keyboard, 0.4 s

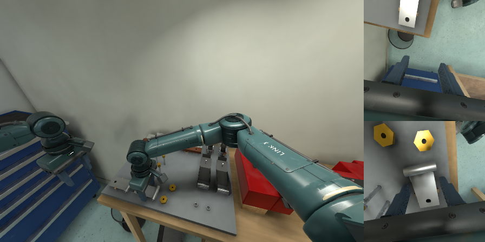R -136 488 275, -1 100 0, -25 0 -97, 58. L -365 384 273, 0 100 -1, -25 -1 -97, 58. Base. Head -15 31. Camera 523, 0 52 86, 100 0 0

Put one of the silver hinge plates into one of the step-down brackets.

R> f5 x25
